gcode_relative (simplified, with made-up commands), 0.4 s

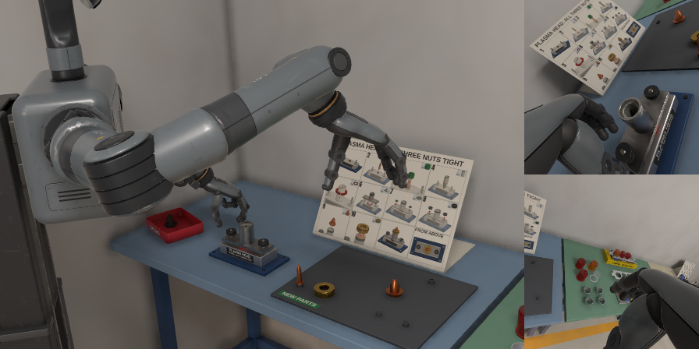R 543 -270 439, 0 0 -100, 100 0 0, 96, tips 17 -13 122, 29 106 123, 6 107 125, -18 107 121. L 362 384 94, -1 0 -100, -99 -12 1, 42, tips 17 -17 124, 26 -76 125, 6 -76 125, -13 -40 66. Camera 230 -1270 853, 13 93 -35, 98 -16 -7

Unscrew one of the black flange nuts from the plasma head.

T1 G91 G1 X0.0 Y-0.1 Z0.0
T2 G91 G1 X0.4 Y0.0 Z-21.3 A0.5 B0.0 C-0.1 S42.2
